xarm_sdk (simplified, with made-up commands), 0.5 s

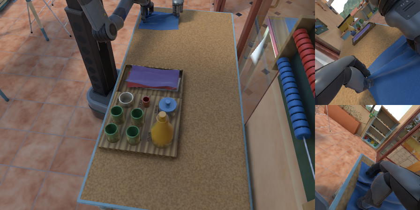R 175 207 16, 0 1 -100, -13 99 1, 72, tips 18 4 124, 28 92 125, 6 93 125, -13 40 67. L 357 258 55, 7 3 -100, -31 95 1, 0, tips 23 -39 123, 24 -54 123, 6 -49 120, -13 -40 67. Base. Camera 736 -952 836, -22 54 -81, 92 39 0
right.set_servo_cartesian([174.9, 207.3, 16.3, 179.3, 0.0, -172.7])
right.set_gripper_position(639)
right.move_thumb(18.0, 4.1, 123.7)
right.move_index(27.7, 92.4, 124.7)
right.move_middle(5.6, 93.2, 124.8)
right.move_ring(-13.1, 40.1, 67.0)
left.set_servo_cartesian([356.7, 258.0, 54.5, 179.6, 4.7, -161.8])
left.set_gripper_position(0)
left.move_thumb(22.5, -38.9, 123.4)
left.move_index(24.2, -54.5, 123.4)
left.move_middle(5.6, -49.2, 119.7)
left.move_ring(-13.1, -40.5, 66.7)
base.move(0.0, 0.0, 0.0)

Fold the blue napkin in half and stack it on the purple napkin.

right.set_servo_cartesian([174.9, 207.3, 14.5, 179.0, -0.1, -172.7])
right.set_gripper_position(381)
right.move_thumb(21.8, 26.5, 123.7)
right.move_index(27.8, 92.6, 124.7)
right.move_ring(-13.1, 40.1, 67.1)
left.set_servo_cartesian([357.0, 258.0, 54.4, 179.6, 4.7, -161.8])
left.move_thumb(23.1, -43.7, 121.9)
left.move_index(24.2, -49.5, 121.6)
left.move_middle(5.6, -49.0, 119.9)
left.move_ring(-13.1, -40.4, 67.3)
